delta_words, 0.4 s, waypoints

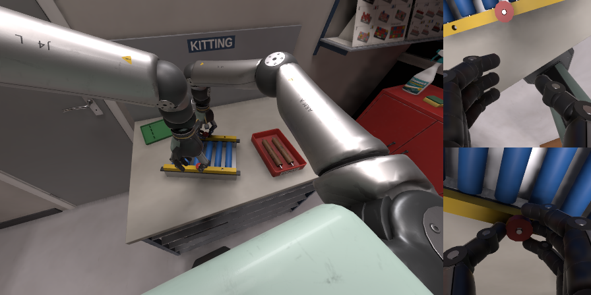R -81 527 549, 0 100 0, -95 0 -31, 26, tips 0 -21 145, 23 13 144, 0 23 147, -23 13 145. L -98 422 282, 0 100 0, 92 -1 -40, 41, tips 0 30 145, 23 -28 146, 0 -29 147, -23 -28 146. Base. Head -22 49. Camera 1477, 0 76 65, 100 0 0

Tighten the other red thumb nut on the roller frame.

R left 2 cw 53 close 16t500513495i500499500m500486496r500499500 L left 1 away 1 close 1t500500500i500500500m500500500r500500500 B500500500
